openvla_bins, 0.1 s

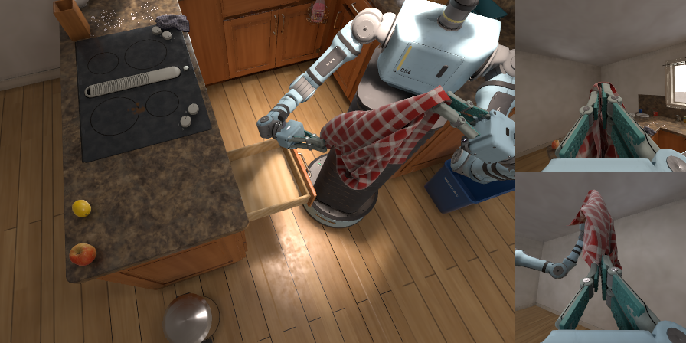R 188 -82 818, 67 31 -68, -65 68 -34, 3. L 345 -120 520, -87 -46 -15, 37 -83 41, 3. Camera 1970, 0 -44 -90

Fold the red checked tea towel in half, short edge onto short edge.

128 128 128 128 128 128 12 128 128 128 128 128 128 0
